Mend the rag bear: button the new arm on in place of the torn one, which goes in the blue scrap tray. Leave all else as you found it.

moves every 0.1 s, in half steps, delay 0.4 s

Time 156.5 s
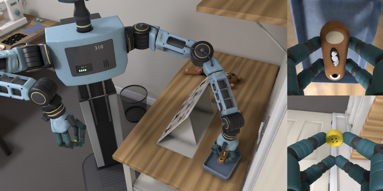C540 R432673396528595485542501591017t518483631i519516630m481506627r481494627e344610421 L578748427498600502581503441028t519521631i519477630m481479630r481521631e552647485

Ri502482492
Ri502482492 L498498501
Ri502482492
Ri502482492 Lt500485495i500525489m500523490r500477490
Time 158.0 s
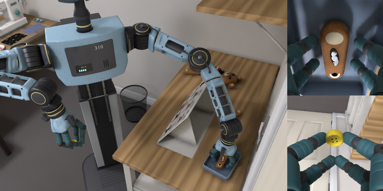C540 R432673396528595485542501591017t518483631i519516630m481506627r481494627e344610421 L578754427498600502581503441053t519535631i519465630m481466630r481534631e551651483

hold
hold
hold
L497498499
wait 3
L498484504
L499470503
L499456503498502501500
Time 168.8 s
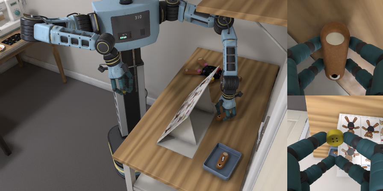C540 R471673465528595485542501591017t519483630i519517630m481506627r481494627e383610491 L596746494502600504540502408028t519522630i519478631m481479631r481521630e593643555

Ri501481492 L525422515500488504500
Ri501480491 L521418516500488504500
Rt500513495i501480491m500492496r500508496 L515414517499488503500
Ri501480491 L507410517499488503500
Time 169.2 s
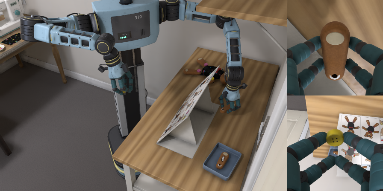C540 R471673465528595486542501591017t518483630i519517630m481506627r481494627e383610491 L600733495501600503543502410028t519522630i519478631m481479631r481521630e596638562

Ri501479491 L500406516501488502500e504472535
L497404518503488501500
L492402518502488499500
L492404518502488499500
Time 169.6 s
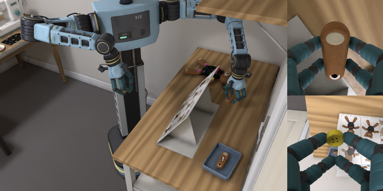C540 R472673465528595486542501591017t518484630i519517630m481506627r481494627e383610491 L603718498499600502549502413028t519522630i519478631m481479631r481521630e598634571

L491408519501488502500
L492418521501490502500
L489428525501490502500
L482440529503490501500
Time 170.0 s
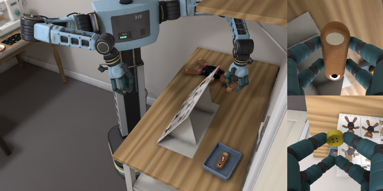C540 R471673465528595486542501591017t518484630i519517630m481506627r481494627e383610491 L603701501499600502556502417028t519522630i519478631m481479631r481521630e598630578

L473448532503488501500
L462456534502490499500
L453462535502490499500
L449470535503492501500
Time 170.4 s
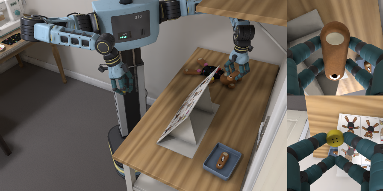C540 R472673465528595486542501591017t518484630i519517630m481506627r481494627e383610491 L601687505498600501561502421028t519522630i519478631m481479631r481521630e598629583

L449474535501492502500
L451480531501492502500
L456484528501494502500
L471492517
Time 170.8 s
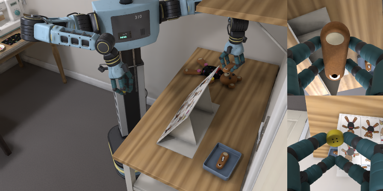C540 R471673465528595486542501591017t518484630i519517630m481506627r481494627e383610491 L593680511499600502566502425028t519522630i519478631m481479631r481521630e598630588

hold
L495498503
hold
hold
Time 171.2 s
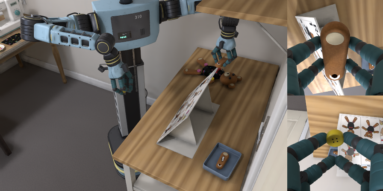C540 R471673465528595485542501591017t518484630i519517630m481506627r481494627e383610491 L587678515498600501569502427028t519522630i519478631m481479631r481521630e598631591

B500500501
B499501508
B496503522
B494505537
B492507550
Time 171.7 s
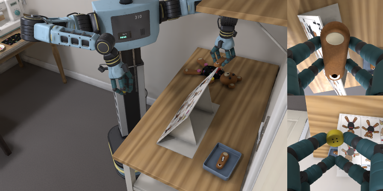C540 R472673465528595485542501591017t518484630i519517630m481506627r481494627e384610490 L586677516498600502569503427028t519522630i519478631m481479631r481521630e598631592

B490509560
B489510567
B488510569
B488509567
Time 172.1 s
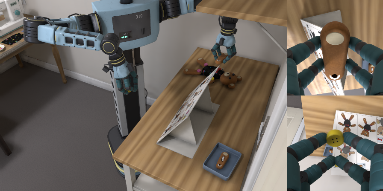C540 R481674468530595488535501594017t518484630i519517630m481506627r481494627e394610485 L591677528498600502574503433028t519522630i519478631m481479631r481521630e597631608

B490508562
B492507554
B493506542
B495504527
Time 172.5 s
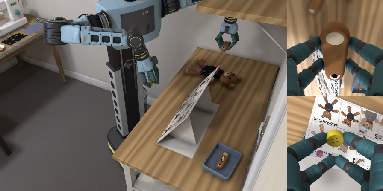C540 R504673478531595493517501598017t518484630i519517630m481506627r481494627e412610479 L601677556497600501585503448028t519522630i519478631m481479631r481521630e593631632

B498502512
hold
hold
hold
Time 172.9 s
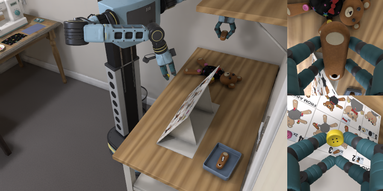C540 R522673490532595498501501600017t518484630i519517630m481506627r481494627e431610476 L605677583497600501593503462028t519522630i519478631m481479631r481521630e584631657

hold
Ri499479490
Ri499479490
Ri499479490
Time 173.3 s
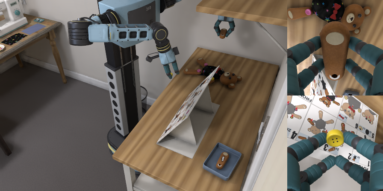C540 R524674491532595499499501600017t518484630i519517630m481506627r481494627e433610476 L605677586497600501593503464028t519522630i519478631m481479631r481521630e583631660

Rt501512495i499479490
Rt501513495i499479490
Ri499479490
Ri498479490m500491495r500509495
